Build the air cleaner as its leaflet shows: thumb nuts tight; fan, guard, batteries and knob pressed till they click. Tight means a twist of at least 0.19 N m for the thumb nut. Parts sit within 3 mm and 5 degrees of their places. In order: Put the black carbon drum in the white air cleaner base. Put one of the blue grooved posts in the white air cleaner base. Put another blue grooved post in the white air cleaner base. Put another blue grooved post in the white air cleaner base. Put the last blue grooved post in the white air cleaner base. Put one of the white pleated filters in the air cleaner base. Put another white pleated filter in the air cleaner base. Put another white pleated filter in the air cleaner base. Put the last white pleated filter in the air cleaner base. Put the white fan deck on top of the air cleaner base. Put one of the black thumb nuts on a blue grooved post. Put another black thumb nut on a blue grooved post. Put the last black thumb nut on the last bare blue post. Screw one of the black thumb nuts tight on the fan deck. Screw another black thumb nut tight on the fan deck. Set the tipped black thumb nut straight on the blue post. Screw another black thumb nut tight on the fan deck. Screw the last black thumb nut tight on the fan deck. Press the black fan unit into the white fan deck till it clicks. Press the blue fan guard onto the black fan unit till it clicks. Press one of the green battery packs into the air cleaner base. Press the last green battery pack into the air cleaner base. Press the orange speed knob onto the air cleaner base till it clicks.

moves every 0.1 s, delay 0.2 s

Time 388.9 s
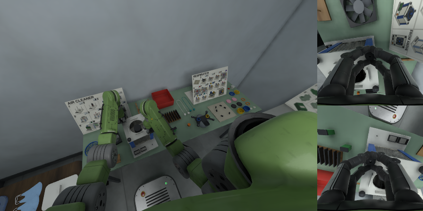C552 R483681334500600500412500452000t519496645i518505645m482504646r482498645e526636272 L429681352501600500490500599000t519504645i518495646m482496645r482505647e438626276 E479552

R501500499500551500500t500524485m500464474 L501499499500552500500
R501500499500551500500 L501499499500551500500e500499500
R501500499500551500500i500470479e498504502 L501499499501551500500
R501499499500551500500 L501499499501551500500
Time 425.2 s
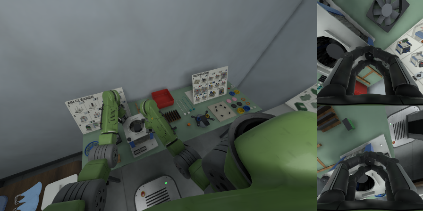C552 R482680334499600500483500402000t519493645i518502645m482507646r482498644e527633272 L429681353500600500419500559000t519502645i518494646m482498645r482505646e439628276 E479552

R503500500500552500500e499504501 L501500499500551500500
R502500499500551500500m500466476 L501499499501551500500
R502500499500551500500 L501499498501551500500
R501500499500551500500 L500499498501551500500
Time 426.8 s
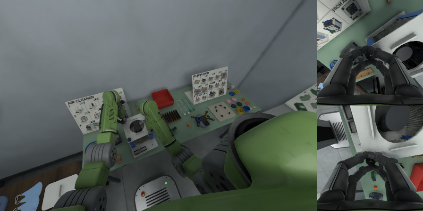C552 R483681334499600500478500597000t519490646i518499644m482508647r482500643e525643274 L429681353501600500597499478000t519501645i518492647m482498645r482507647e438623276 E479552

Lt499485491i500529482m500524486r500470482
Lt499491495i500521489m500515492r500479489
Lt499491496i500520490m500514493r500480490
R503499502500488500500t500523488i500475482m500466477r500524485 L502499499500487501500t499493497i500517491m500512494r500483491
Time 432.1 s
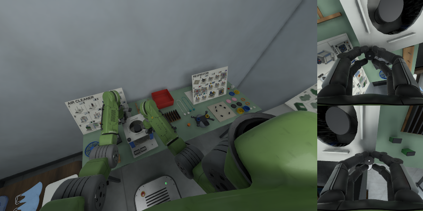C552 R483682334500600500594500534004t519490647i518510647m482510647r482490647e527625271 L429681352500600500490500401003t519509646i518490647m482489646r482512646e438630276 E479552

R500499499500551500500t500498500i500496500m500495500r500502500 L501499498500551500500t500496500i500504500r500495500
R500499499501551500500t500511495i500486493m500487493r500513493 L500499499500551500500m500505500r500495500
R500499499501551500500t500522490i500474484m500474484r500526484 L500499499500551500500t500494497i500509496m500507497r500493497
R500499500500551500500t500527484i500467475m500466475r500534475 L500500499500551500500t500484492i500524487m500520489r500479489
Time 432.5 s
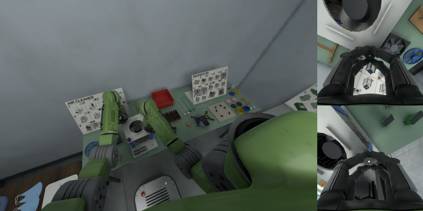C552 R483682334500600500593500463000t519492646i518504646m482506647r482494646e527628271 L429681352500600500426500433000t519506647i518493648m482493647r482507647e438629276 E479552

R500499501500551500500r500533477e498503503 L501500499500552500500t500475485i500536476m500532478r500467478
R501499501500551500500 L502499499500551500500t500474483i500538473m500534476r500465475
R502499500500551500500i500467476m500469478 L501499499501551500500
R502499500500552500500 L501499499501551500500m500531478r500467477
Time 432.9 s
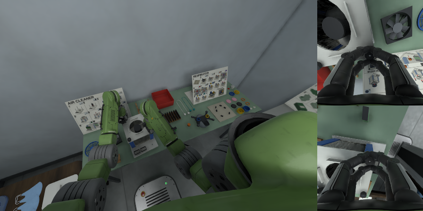C552 R483682334500600500544500410000t519495646i518504646m482504645r482497644e527630271 L429682352500600500400500499000t519502645i518496646m482497644r482504645e439629276 E479552

R502499501500552500500r500530479 L501499499500551500500
R502500502500552499500 L501499499500552501500
R502501500500551500500 L501500499500552501500
R502500499500551500500m500467477 L501500498500551500500r500465475
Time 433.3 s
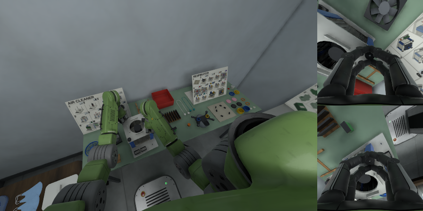C552 R483682334500600500472500404000t519495646i518504646m482505645r482499643e527633272 L429681353500600500425500567000t519503646i518495647m482497644r482506646e439628276 E479552

R502500498500551500500 L501499497500551500500
R502500499500551499500 L501499498500551500500t499477486
R502500499500551500500 L501499499501551500500m500530479r500466476e500499501
R502500499500552500500 L500499500501551500500
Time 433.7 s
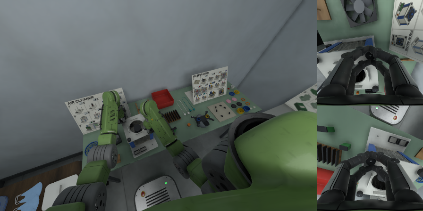C552 R483682334500600500411500454000t519495646i518504646m482505645r482499643e526636272 L429682352501600500498500600000t519501645i518494647m482498644r482505646e438626276 E479552

R501500499500552500500 L500499499500552500500
R500499499500551500500e498502503 L501498499500552501500r500465475
R500499499500551500500e499499502 L501499499500551500500i500538472e500498501
R501499499500551500500i500468477 L501499499500551500500t499481487i500536474m500527481r500468477
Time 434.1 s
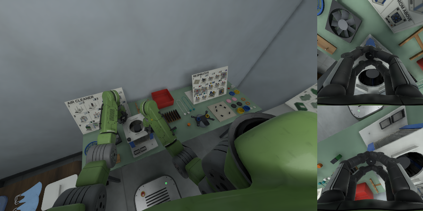C552 R482681334500600501402500517000t519496645i518503645m482506646r482500643e526639273 L429681352500600500559500581000t519499644i518494648m482499643r482505646e438625276 E479552

R501500500500551500500 L500500499500551500500i500537474r500467477
R500499501500551501500 L501500499501551500500t499480487i500540471m500529480r500464475
R500499501500551500500 L501500499500551500500
R501500501500548500500r500528481 L501500499500548500500r500465475
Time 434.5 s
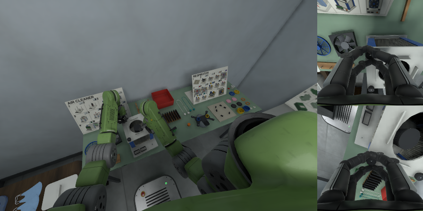C552 R483681334500600500438500579000t519495645i518503645m482507647r482500643e526640273 L429681353500600500598500522000t519498643i518492648m482500643r482506646e438624276 E479552

R502499500500531500500m500464475 L501499499500531500500
Lt500481488
R502500500501502500500 L501500499500502500500t500483490i500539474m500526483r500467478
Lt499487492i500534478m500521487r500471481
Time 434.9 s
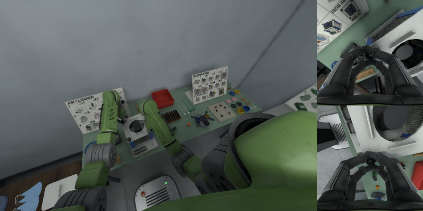C552 R482681334500600500479500598000t519495645i518502645m482508647r482500643e525642274 L429681352500600500597500476000t519498643i518491649m482500643r482507647e439623276 E479552

Lt499492496i500526485m500514493r500478488
L501500499500496500500t499493497i500525486m500512494r500479489
L501498499500477500500t499499499i500518490m500506497r500485492
Rt499526484 L501497499500455500500t499510501i500503495m500493501r500499496
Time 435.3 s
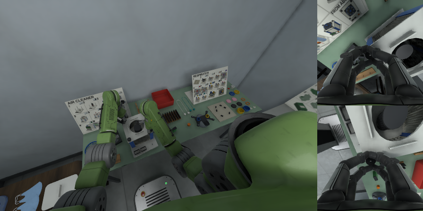C552 R482681334500600500480500598000t519494646i518502645m482508647r482500643e526642274 L429681353501600500598500478000t519499644i518490649m482500643r482509648e438623276 E479552

L501497499500443500500t500517502i500493497m500484503r500508498
L501496499500441500500t500516503i500491499m500484504r500509500
L501495499500441500500i500491501m500489502
L501496500500441500500r500504501
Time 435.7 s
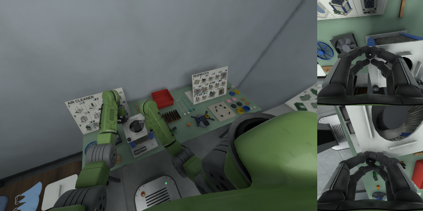C552 R482681334500600500480500598000t519494646i518502645m482508647r482500643e526642273 L429680352501600500588499548012t519515646i518487646m482487646r482514646e438625276 E479552

L501497500500441500500
L501499500499441500500
L501499500499441500500
L501499499500441500500
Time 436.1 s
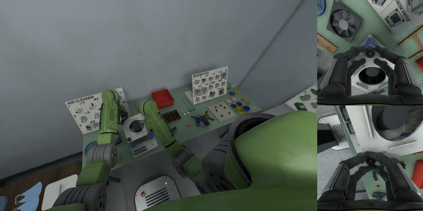C552 R482681334500600500480500598000t519494646i518502645m482508647r482500643e526642274 L429679353501600500512500599020t519518647i518482647m482482646r482518647e438626276 E479552

L501499499500441500500
L501499499500441500500
L501499500500441500500
L501500499500441500500
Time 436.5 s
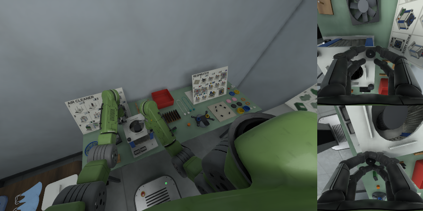C552 R482681334500600500480500598000t519494646i518503645m482508647r482500643e526642274 L429679353500600500442500581020t519518647i518482647m482482646r482518647e438627276 E479552

L501499499500441500500
L501499499500441500500
L501499499500441500500
L501500499500441500500
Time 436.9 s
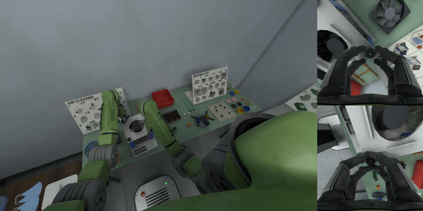C552 R482681334500600500480500598000t519494646i518502645m482508647r482500643e526642274 L429679352500600501401500511020t519518647i518482647m482482646r482518647e439629276 E479552

L501501500500441500500
L501502500500441499500
L501502499500441499500
L501502499500441500500
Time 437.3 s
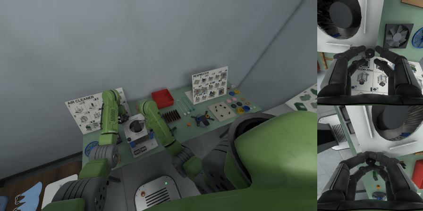C552 R482681334500600500480500598000t519494646i518502645m482508647r482500643e526642273 L429680353500600500433500425020t519518647i518482647m482482646r482518647e438629277 E479552

L501502499500441500500
L501503499500441500500
L500501499500444500500
L501500500500450500500
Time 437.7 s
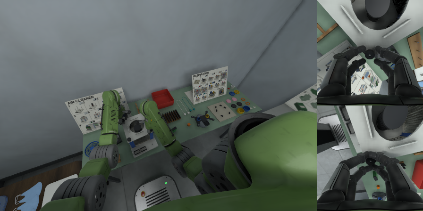C552 R482681334500600500480500598000t519494646i518503645m482508647r482500643e526642273 L429681352500600500511500401020t519518647i518482647m482482646r482518647e438630277 E479552

L501499500500466500500
L501499499500482500500
hold
L501499499500498500500
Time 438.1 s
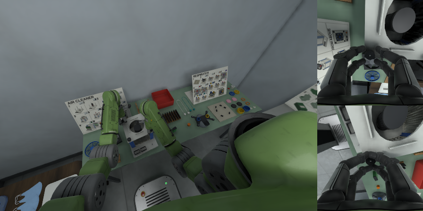C552 R482681334500600500480500598000t519494646i518502645m482508647r482500643e526642273 L429681353500600500550500414020t519518647i518482647m482482646r482518647e438630277 E479552

hold
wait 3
L501500499
L501500500
hold
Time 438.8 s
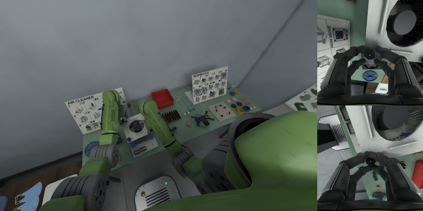C552 R482681334500600500480500598000t519494646i518503645m482508647r482500643e526642273 L429681353500600500552500414020t519518647i518482647m482482646r482518647e438630277 E479552

hold
hold
L501499499500501500500t500494500i500505500m500505500r500495500
L501499499500505500500
L501499499500522500500t500494500i500505500m500505500r500494500
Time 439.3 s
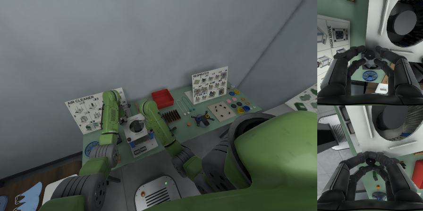C552 R482681334500600500480500598000t519494646i518503645m482508647r482500643e526642273 L429681353500600500551500414017t519517647i518483647m482483647r482517647e438630277 E479552

L501500499501540500500t500494500i500505500m500505500r500494500
L501500499501549500500t500494500i500505500m500505500r500494500
L501500499500551500500t500494500i500505500m500505500r500494500
L501498500500551501500t500496500i500506500m500505500r500494500
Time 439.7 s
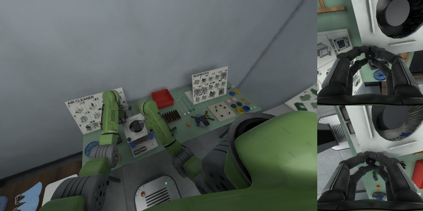C552 R482681334500600500480500598000t519494646i518503645m482508647r482500643e526642273 L429681352500600500507500400003t519508647i518490647m482489647r482510647e438630276 E479552

L501499500500551501500i500505500m500505500
L501499499500551500500t500494497i500508496m500507497r500492496
L501500499500551500500t500486493i500518490m500517491r500481490
L501499499500551500500t500474484i500534477m500533478r500465476
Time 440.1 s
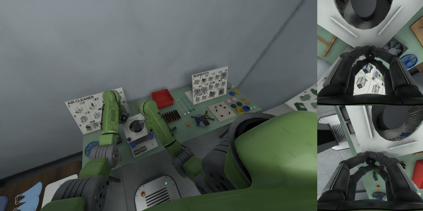C552 R482681334500600500480500598000t519494646i518503645m482508647r482500643e526642273 L429681353500600500439500421000t519506647i518493647m482493647r482506648e438630277 E479552

L502499499500551500500t500474483i500537474m500535475r500463473
L501499499500551500500t500474484
L501499499500551500500t499475484m500532478r500466475
L501499499500551501500t499477485
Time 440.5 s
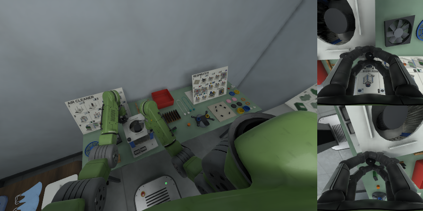C552 R483681334500600500480500598000t519494646i518503645m482508647r482500643e526642273 L429681353501600500402501482000t519501645i518495646m482496645r482503646e439629276 E479552

L501499499500551501500i500535476
L501499499500551500500i500535475
L501500500500551500500t499478485i500535476m500530479r500467476
L501500499501551500500t500480487i500533478m500529480r500467477
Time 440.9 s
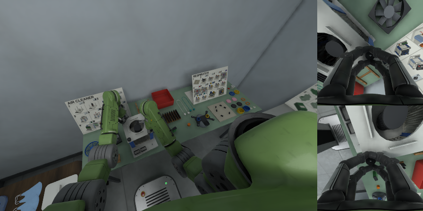C552 R482681334500600500480500598000t519494646i518503645m482508647r482500643e526642273 L429681353500600500415500552000t519501645i518495646m482497645r482503646e438628276 E479552

L501499500501551500500t500478486i500536475m500531478r500465475
L501499500500551500500i500537474m500532478r500464474
L501499500500551500500t499479487i500536475m500531479r500465475
L501499499500551500500t499481488i500534477m500527482r500468478
